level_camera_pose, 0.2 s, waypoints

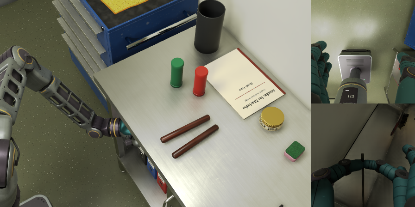R 75 1422 849, 97 -19 -13, 11 88 -47, 0, tips 0 -14 208, 37 124 232, 0 11 211, -37 124 232. L -885 1172 1012, 0 100 0, 84 0 54, 202, tips 0 120 232, 37 -117 234, 0 -117 234, -37 -117 234. Camera 1605, 0 83 56, 100 1 0
R519856462597481487511588453000t500500500i500500500m500500500r500500500 L279793503500600500584500554202t500500500i500500500m500500500r500500500

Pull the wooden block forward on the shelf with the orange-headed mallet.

R518856462597481487511588453000t500512493m500478485r500501500
